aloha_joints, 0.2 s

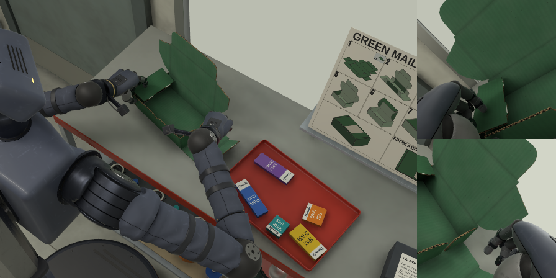R joints 28 53 -48 123 23 -58 46, 500 -177 91, 20 7 -98, 93 29 21, 25, tips 15 19 124, 15 75 125, 6 43 74, -10 40 66, -21 39 59. L joints 14 27 -44 121 -12 -73 51, 501 109 68, 34 -1 -94, -94 3 -34, 24, tips 15 -24 124, 13 -82 125, 6 -43 68, -10 -42 60, -21 -40 54. Torso joints 734. Base. Camera -230 -676 1370, 46 32 -83, 58 -81 1
[0.249, 0.479, -0.765, 2.118, -0.213, -1.272, 0.893, 0.25, 0.015, -0.024, 0.124, 0.013, -0.082, 0.125, 0.006, -0.043, 0.068, -0.010, -0.042, 0.060, -0.021, -0.040, 0.054, 0.485, 0.924, -0.843, 2.153, 0.401, -1.018, 0.797, 0.26, 0.015, 0.019, 0.124, 0.015, 0.075, 0.125, 0.006, 0.043, 0.074, -0.010, 0.040, 0.066, -0.021, 0.039, 0.059, 0.734, 0.000, 0.000, 0.000]

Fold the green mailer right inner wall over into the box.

[0.254, 0.476, -0.766, 2.091, -0.182, -1.274, 0.886, 0.09, 0.015, -0.026, 0.124, 0.015, -0.072, 0.125, 0.006, -0.043, 0.068, -0.010, -0.042, 0.059, -0.021, -0.040, 0.054, 0.499, 1.033, -0.865, 2.116, 0.560, -0.798, 0.626, 0.27, 0.015, 0.019, 0.124, 0.015, 0.075, 0.125, 0.006, 0.043, 0.074, -0.010, 0.040, 0.067, -0.021, 0.039, 0.060, 0.734, 0.000, 0.000, 0.000]
